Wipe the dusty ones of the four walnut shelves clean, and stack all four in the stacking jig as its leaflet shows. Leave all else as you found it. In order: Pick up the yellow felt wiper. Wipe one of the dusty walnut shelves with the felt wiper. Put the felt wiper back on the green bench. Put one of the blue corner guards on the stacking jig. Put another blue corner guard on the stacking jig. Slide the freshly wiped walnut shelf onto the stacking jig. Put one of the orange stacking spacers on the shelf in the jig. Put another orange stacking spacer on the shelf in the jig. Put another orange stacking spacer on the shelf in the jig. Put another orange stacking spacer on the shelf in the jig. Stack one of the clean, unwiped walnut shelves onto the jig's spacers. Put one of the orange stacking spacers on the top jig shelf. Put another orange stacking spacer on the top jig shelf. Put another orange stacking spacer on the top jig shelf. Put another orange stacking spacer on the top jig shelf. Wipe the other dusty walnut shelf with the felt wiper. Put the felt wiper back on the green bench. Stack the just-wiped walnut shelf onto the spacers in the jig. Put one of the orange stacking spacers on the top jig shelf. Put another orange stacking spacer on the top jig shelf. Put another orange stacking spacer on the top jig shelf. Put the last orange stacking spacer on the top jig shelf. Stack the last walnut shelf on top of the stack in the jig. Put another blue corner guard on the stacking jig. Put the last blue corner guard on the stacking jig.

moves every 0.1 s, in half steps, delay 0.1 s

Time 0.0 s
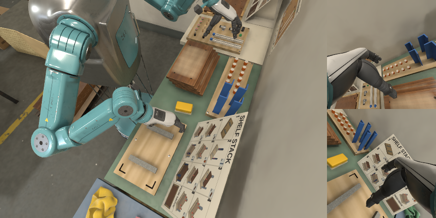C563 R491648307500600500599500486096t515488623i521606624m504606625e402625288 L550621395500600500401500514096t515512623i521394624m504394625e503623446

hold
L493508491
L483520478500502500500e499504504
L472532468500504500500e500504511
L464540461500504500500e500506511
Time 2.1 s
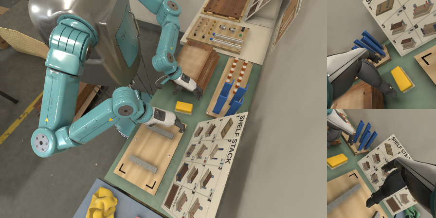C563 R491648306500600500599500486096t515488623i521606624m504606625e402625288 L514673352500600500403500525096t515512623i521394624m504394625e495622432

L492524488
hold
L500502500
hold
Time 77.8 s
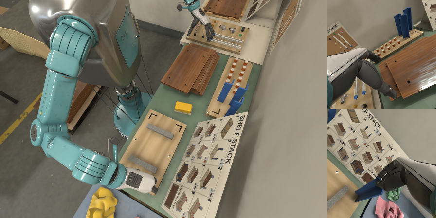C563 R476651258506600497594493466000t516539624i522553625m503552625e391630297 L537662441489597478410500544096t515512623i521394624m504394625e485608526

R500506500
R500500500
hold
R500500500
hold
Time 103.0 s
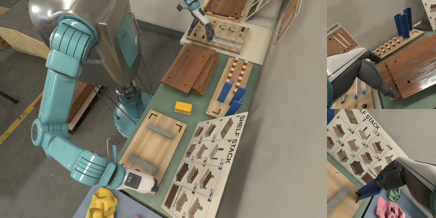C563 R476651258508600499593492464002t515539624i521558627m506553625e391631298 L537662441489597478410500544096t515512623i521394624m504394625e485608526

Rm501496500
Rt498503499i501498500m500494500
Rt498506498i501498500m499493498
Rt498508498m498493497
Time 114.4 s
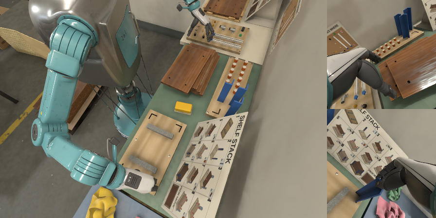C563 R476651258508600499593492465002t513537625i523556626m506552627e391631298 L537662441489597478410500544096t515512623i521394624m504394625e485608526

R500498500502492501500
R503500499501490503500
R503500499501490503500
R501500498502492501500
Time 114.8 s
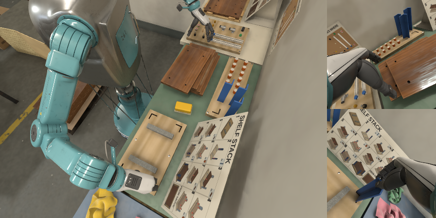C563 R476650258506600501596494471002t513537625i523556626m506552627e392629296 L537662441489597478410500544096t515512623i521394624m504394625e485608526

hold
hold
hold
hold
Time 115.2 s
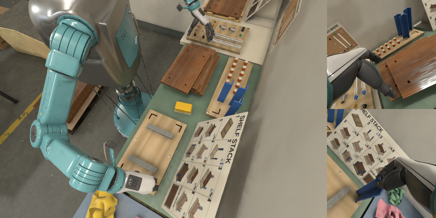C563 R476650258507600502596494473002t513537625i523556626m506552627e392629296 L537662441489597478410500544096t515512623i521394624m504394625e485608526

hold
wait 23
R500498500499500502500
hold
R500500500497500501500
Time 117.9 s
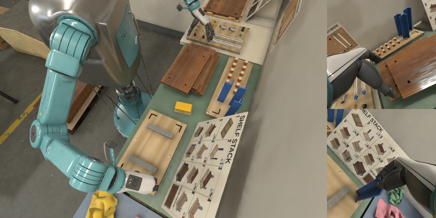C563 R476650258506600501596495473002t513537625i523556626m506552627e392629296 L537662441489597478410500544096t515512623i521394624m504394625e485608526

R501502503497500503500
hold
R500500500
hold
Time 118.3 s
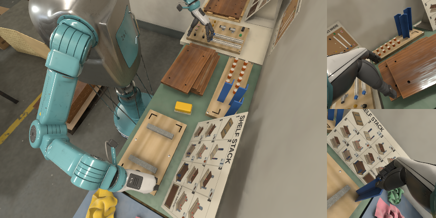C563 R476651258505600500596496473002t513537625i523556626m506552627e392629295 L537662441489597478410500544096t515512623i521394624m504394625e485608526

hold
hold
hold
hold
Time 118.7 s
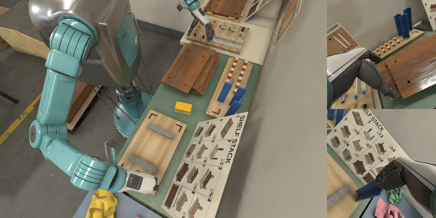C563 R476651258505600500596496473002t513537625i523556626m506552627e392629295 L537662441489597478410500544096t515512623i521394624m504394625e485608526

hold
hold
hold
hold
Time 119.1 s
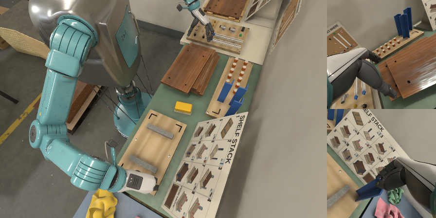C563 R476651258505600500596495473002t513537625i523556626m506552627e392629295 L537662441489597478410500544096t515512623i521394624m504394625e485608526

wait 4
R502500501
hold
R501498503
hold
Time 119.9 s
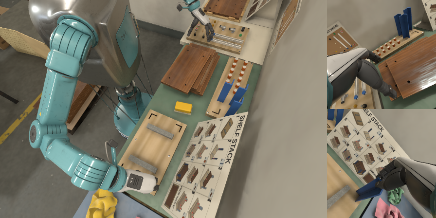C563 R476651258505600500596495473002t513537625i523556626m506552627e393629295 L537662441489597478410500544096t515512623i521394624m504394625e485608526

R500500500
hold
R500502500
R500502500
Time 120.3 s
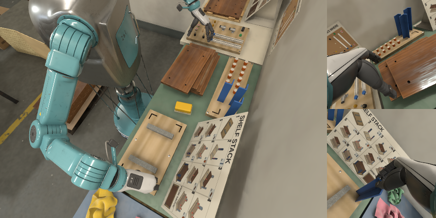C563 R476651258505600500596496473002t513537625i523556626m506552627e393629295 L537662441489597478410500544096t515512623i521394624m504394625e485608526

R500502500
hold
R500502500
hold
R500504500
hold
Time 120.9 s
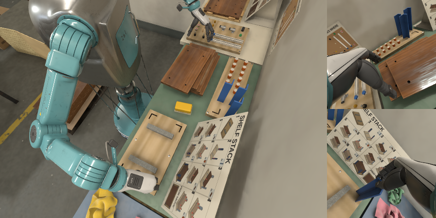C563 R477651258505600500596495473002t513537625i523556626m506552627e392629296 L537662441489597478410500544096t515512623i521394624m504394625e485608526

R500500500
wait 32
R499502497
hold
hold
hold
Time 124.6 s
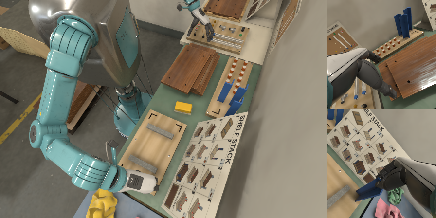C563 R477651258505600500596495473001t513537625i523556626m506551627e393629295 L537662441489597478410500544096t515512623i521394624m504394625e485608526

hold
hold
hold
hold
R501504498
hold
R500500500
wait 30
R500500500
R499498502
R499498502500498500500
R500498500500496500500
hold
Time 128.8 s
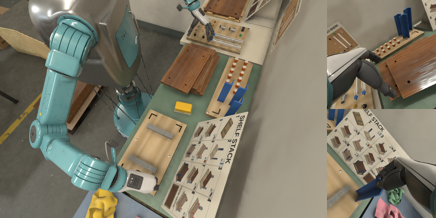C563 R476651258505600500596496474002t513537625i523556626m506552627e392629295 L537662441489597478410500544096t515512623i521394624m504394625e485608526

hold
hold
hold
hold
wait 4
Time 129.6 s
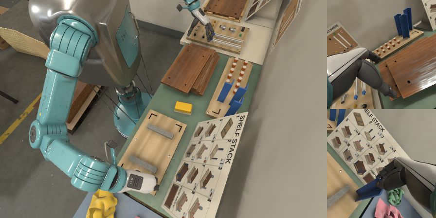C563 R477651257505600500597496474002t513537625i523556626m506552627e393629295 L537662441489597478410500544096t515512623i521394624m504394625e485608526

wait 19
R501500498
hold
hold
hold
hold
hold
hold
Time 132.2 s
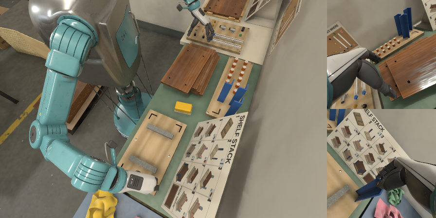C563 R477651257505600500597496474002t513537625i523556626m506552627e393629295 L537662441489597478410500544096t515512623i521394624m504394625e485608526

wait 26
R501502498
hold
R503502499
R502502501
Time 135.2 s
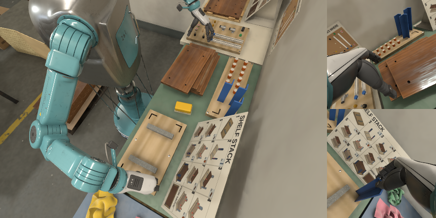C563 R477651257505600500597496474002t513537625i523556626m506552627e393629295 L537662441489597478410500544096t515512623i521394624m504394625e485608526

R500504500
R499506502
R499508502
R499508502
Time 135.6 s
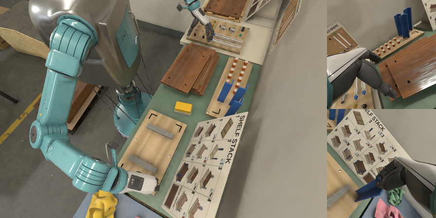C563 R477652257505600500597496474002t513537625i523556626m506552627e393629295 L537662441489597478410500544096t515512623i521394624m504394625e485608526

R498508499
R498508499
R500508500
R500508500
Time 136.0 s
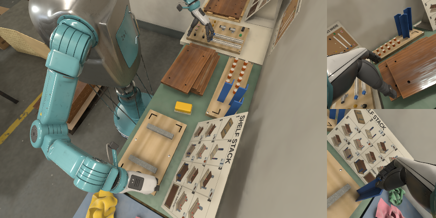C563 R476654257505600500597496474002t513537625i523556626m506552627e392630296 L537662441489597478410500544096t515512623i521394624m504394625e485608526

R500506500
R500504500
R500504500
R500504500
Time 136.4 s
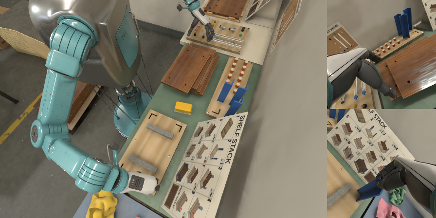C563 R477655257505600500597496474002t513537625i523556626m506552627e392630296 L537662441489597478410500544096t515512623i521394624m504394625e485608526

R500504500
hold
hold
hold
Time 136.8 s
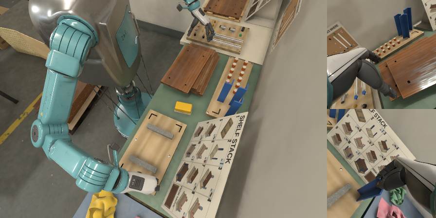C563 R477656257505600500597496474002t513537625i523556626m506552627e392630297 L537662441489597478410500544096t515512623i521394624m504394625e485608526

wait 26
R500502500
hold
R502502501
R502504501
hold
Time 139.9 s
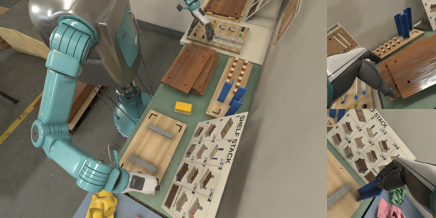C563 R477657257505600500597495474002t513537625i523556626m506551627e392630297 L537662441489597478410500544096t515512623i521394624m504394625e485608526

hold
R500500500
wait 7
Rt499502499i500499500m500500499
Rt500501500i500499500m500500499
Rt500499500i500501500m500501500
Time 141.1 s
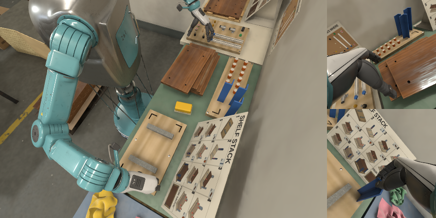C563 R477656258505600500597496474003t514536625i523556626m506553626e392630297 L537662441489597478410500544096t515512623i521394624m504394625e485608526

Rt500499500i500502500
Rt500498500i500503500m500502500
Rt500497500i500503500m501502500
Rt500494500i500506500m500509500
Rt501494499i499507499m499510499
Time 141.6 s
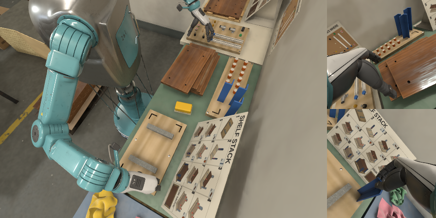C563 R477657258505600500597496474009t514534625i523559626m507555626e392630297 L537662441489597478410500544096t515512623i521394624m504394625e485608526

Rt501496499i499504499m498508499
hold
Rt501500500i499500500m499501500
Rm499500500
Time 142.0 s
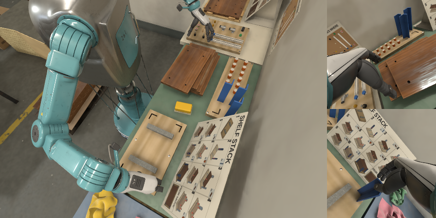C563 R477657258505600500597496474020t515529624i521564625m504564625e392630297 L537662441489597478410500544096t515512623i521394624m504394625e485608526

hold
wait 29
R500476500
R502454501
R509442510
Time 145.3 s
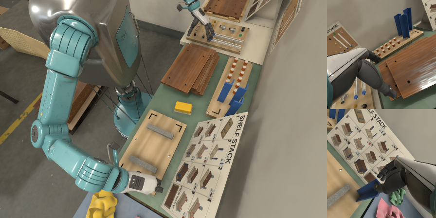C563 R477653257505600500597495474020t515529625i521564625m504564625e393630296 L537662441489597478410500544096t515512623i521394624m504394625e485608526

R519442524500502500500
R533462549
R547484569501504503500
R556496579501504503500
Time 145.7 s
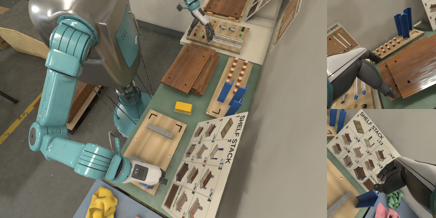C563 R483644267504600500596496473020t515529625i521564625m504564625e396626292 L537662441489597478410500544096t515512623i521394624m504394625e485608526

R559496580
R560498578500502500500
R560498578502504501500
R561494581502504501500
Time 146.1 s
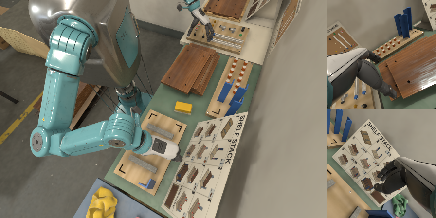C563 R496643284503600500595498470020t515529625i521564625m504564625e404622286 L537662441489597478410500544096t515512623i521394624m504394625e485608526

R560492578502504501500
R552494567e562434461
R544496553500502500500e556436470
R540498547502504501500e560476489
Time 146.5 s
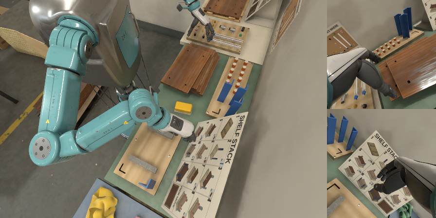C563 R507642298501600499595499468020t515529625i521564625m504564625e418609278 L537662441489597478410500544096t515512623i521394624m504394625e485608526

R543496551e572534512
R547498561502502501500e586562526
R553496569500502500500e599554533
R556494573500502500500e604546542
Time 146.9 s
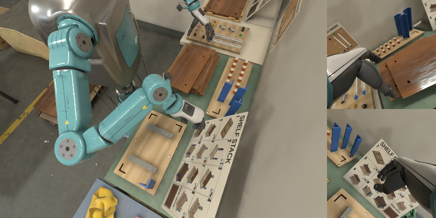C563 R517641311501600500594499465020t515529625i521564625m504564625e435618282 L537662441489597478410500544096t515512623i521394624m504394625e485608526

R560496572500504500500e604542552
R567500572500504500500
R569502571500504500500
R573502568500504500500
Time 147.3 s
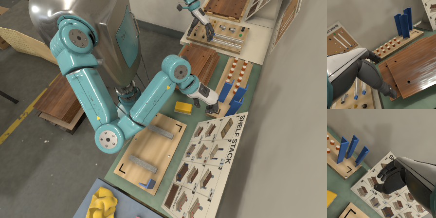C563 R529641324500600500593500463020t515529625i521564625m504564625e452624291 L537661441489597478410500544096t515512623i521394624m504394625e485608526

R574502564500504500500
R573504560501504498500
R573506562501504498500
R570508563501504498500
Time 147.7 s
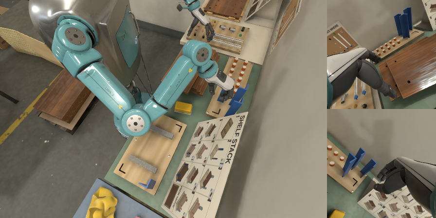C563 R547642339499600500591501459020t515529625i521564625m504564625e473626308 L537662441489597478410500544096t515512623i521394624m504394625e485608526

R569508565501504498500
R569508565499504497500
R566508562499504497500
R562508556501504498500
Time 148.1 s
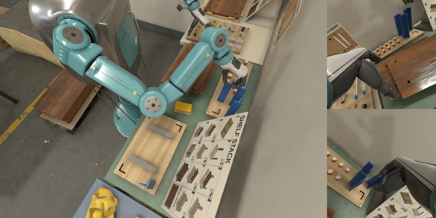C563 R561643353500600500590500457020t515529625i521564625m504564625e485623324 L537662441489597478410500544096t515512623i521394624m504394625e485608526

R545516540
R520528520501502498500
R503528503
R498516499
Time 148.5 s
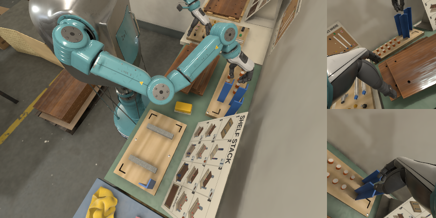C563 R567648359500600500589500455020t515529625i521564625m504564625e487622331 L537662441489597478410500544096t515512623i521394624m504394625e485608526

hold
hold
R501500498
hold
hold
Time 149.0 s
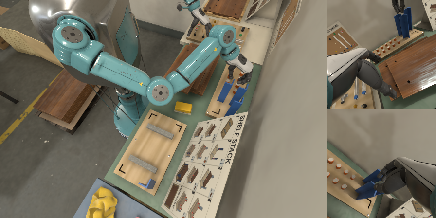C563 R567648359500600500589499455020t515529625i521564625m504564625e487623330 L537662441489597478410500544096t515512623i521394624m504394625e485608526

hold
R501500498
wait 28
R499510502
R499522504
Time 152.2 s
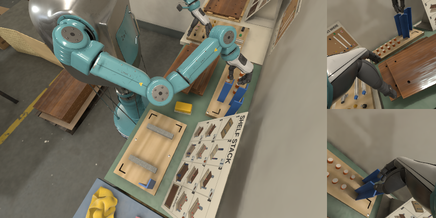C563 R567648358501600500589499455020t515529625i521564625m504564625e487623330 L537662441489597478410500544096t515512623i521394624m504394625e485608526

R499528504e496506499
R499526502501500503500
R498526499
R499526502
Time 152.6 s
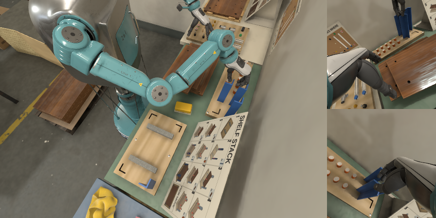C563 R567654359499600500589501455020t515529625i521564625m504564625e486624330 L537662441489597478410500544096t515512623i521394624m504394625e485608526

R499516502
hold
hold
hold
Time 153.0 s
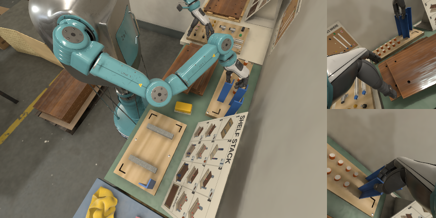C563 R567657359499600500589501455020t515529625i521564625m504564625e485625330 L537662441489597478410500544096t515512623i521394624m504394625e485608526

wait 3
Rt500502500i500498500m500498500
Rt500505500i500495500m500495500
Rt500505500i500495500m500495500
Rt500505500i500495500m500494500
Rt500505500i500495500m500494500
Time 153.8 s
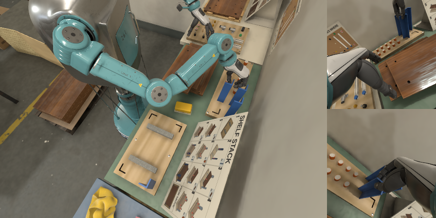C563 R567657359499600500589501455010t515534625i521559625m504559626e485625330 L537662441489597478410500544096t515512623i521394624m504394625e485608526

Rt500505500i500495500m500494500
Rt500505500i500494500m500494500
Rt500500499i500494500m500499500
Rt500505498i500498498m500498498
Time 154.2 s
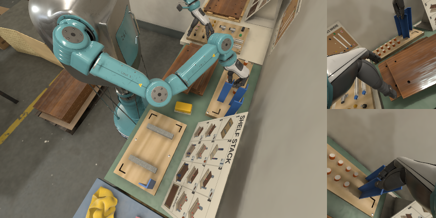C563 R567656359499600500589501455002t515537625i521554626m504554626e485625330 L537662441489597478410500544096t515512623i521394624m504394625e485608526

Rt501510497i500497498m500498498
Rt501513496i499496497m500497498
hold
Ri499493497m500495498
hold
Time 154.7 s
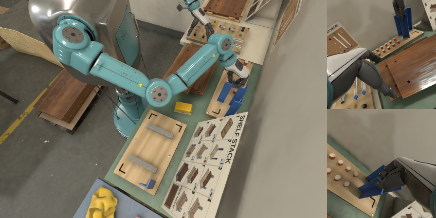C563 R567657359499600500589501455000t515539624i520554625m504554625e485625330 L537662441489597478410500544096t515512623i521394624m504394625e485608526

hold
hold
hold
R499498502
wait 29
Rt500510497i500494498
hold
hold
hold
hold
hold
hold
hold
hold
hold
hold
hold
hold
hold
hold
hold
hold
hold
hold
hold
hold
hold
R502494501
R502488501
R500482500
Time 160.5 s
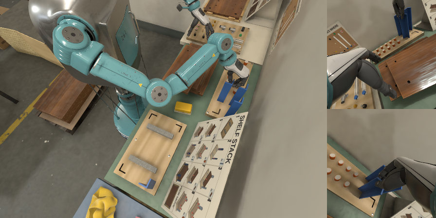C563 R567656360499600500589501455001t515538624i521554625m504554626e486625331 L537662441489597478410500544096t515512623i521394624m504394625e485608526

R499480502
R497476501
R497472503
R497464501
